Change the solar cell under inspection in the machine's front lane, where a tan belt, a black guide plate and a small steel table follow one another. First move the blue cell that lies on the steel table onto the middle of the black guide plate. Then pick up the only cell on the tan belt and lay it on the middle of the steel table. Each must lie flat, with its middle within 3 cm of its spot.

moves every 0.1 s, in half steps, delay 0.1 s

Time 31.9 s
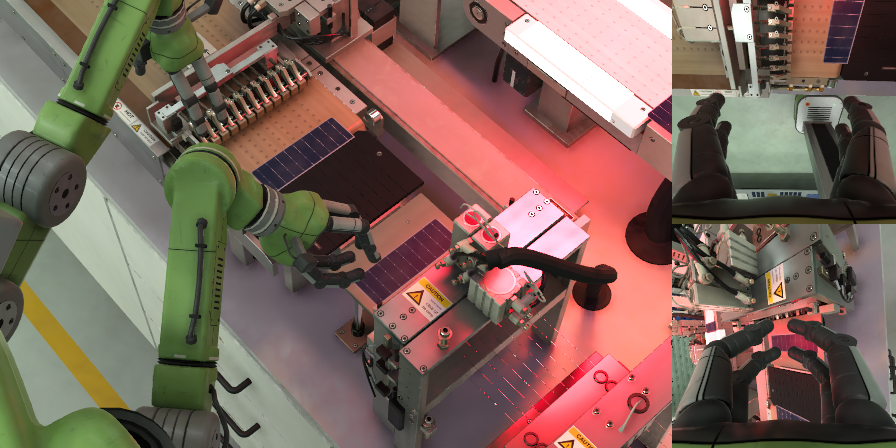C557 R503810437571570502440563451015t518482646i518513646m482513646r482487646e451791363 L440811508500600500565500424126t518574647i518426647m482426647r482574647e406776445

R494524530468456481500t500501501i500503501m500503501r500497501 L491494508
R499528529466456481500t500498502 L489494507
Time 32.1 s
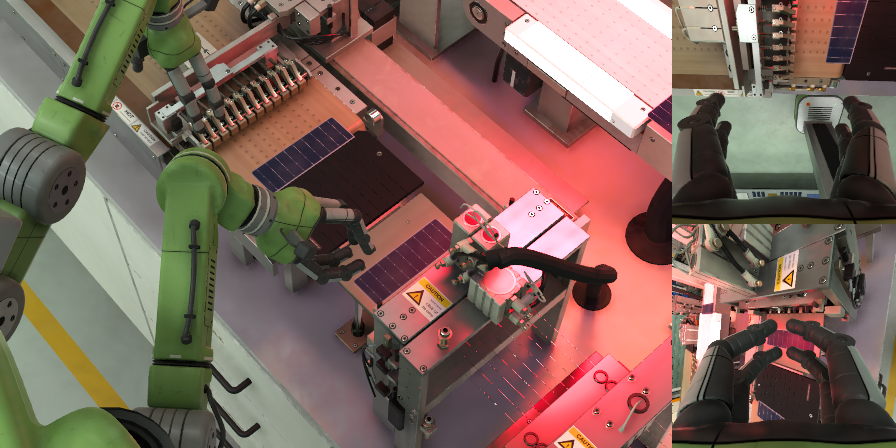C557 R502812441575566505452559435003t518488644i518507644m482507644r482493644e450792363 L440811510500600500565500424126t518574647i518426647m482426647r482574647e405775445

R500528527468456481500t500496502 L489494507
R499528523470454482500 L491494508
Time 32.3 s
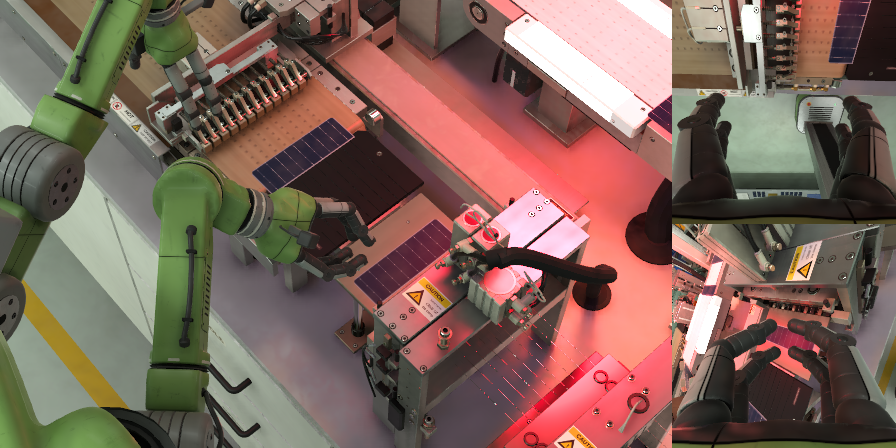C557 R502815444578561509468553421013t518484647i518513646m482514646r482486646e450794363 L438810511500600500565500424126t518574647i518426647m482426647r482574647e405775446

R500530519472454482500 L491494508
R503532516472454482500 L492494506
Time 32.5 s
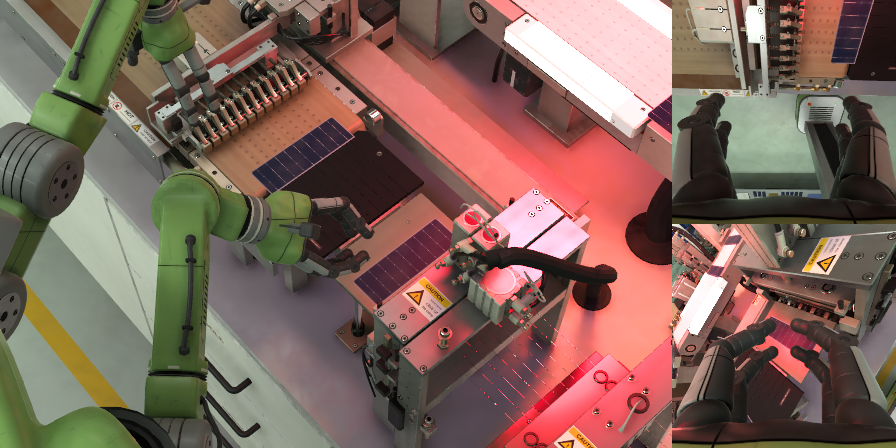C557 R502818447580558515484545412015t518484647i518515647m482515647r482485647e449796362 L438810512500600500565500424126t518574647i518426647m482426647r482574647e405775447

R504534514474452483500 L492496504
R506536513474452483500 L492496504
